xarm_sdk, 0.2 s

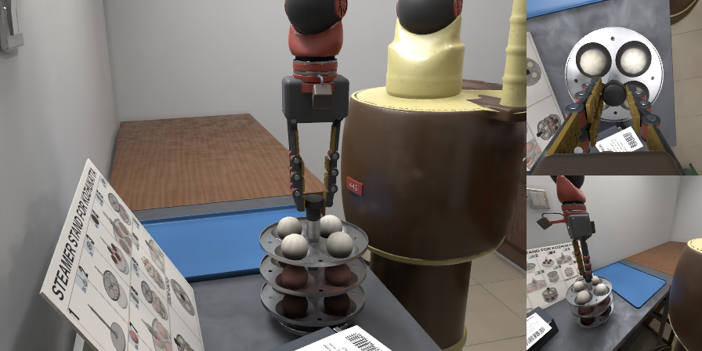R 440 252 214, 0 -1 -100, -94 33 0, 32. Camera 799 912 490, -37 -88 -31, -92 39 -2
arm.set_servo_cartesian([439.6, 252.3, 214.0, 179.9, -0.4, -109.1])
arm.set_gripper_position(203)

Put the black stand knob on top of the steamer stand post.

arm.set_servo_cartesian([439.7, 252.2, 213.4, 180.4, -0.2, -128.8])
arm.set_gripper_position(2)
